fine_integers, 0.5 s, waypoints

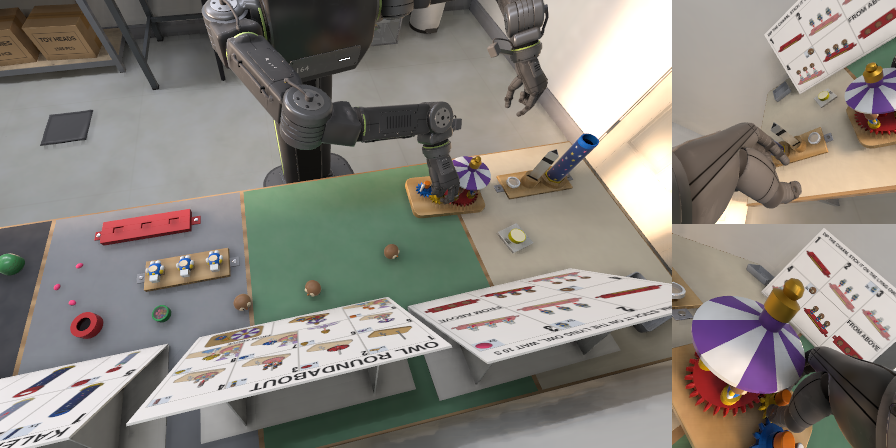R 512 166 48, 1 6 -100, 100 2 1, 23, tips 13 22 104, 20 57 105, 5 59 105, -8 34 52, -18 32 47. L 420 400 171, 0 0 -100, -97 -22 0, 13, tips 13 -21 104, 13 -57 105, 6 -36 62, -8 -33 56, -18 -32 50. Base. Camera 841 -294 726, -45 22 -87, 40 92 3
51151,16583,4798,-21735,-22101,-772,2332,1320,2168,10407,1998,5655,10500,497,5865,10514,-827,3393,5175,-1785,3235,4723,42041,40044,17051,24548,-19570,-56,1288,1254,-2139,10431,1318,-5734,10537,552,-3640,6203,-838,-3341,5559,-1779,-3231,5005,0,0,0

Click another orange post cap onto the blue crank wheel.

51129,16295,5587,-22286,-21676,-405,2256,1360,2142,10405,1965,5621,10444,524,5704,10512,-826,3381,5491,-1779,3249,4971,42064,40052,17012,24547,-19569,-56,1327,1240,-2148,10430,1311,-5721,10533,471,-3686,6183,-864,-3349,5501,-1759,-3231,5016,1,-15,2
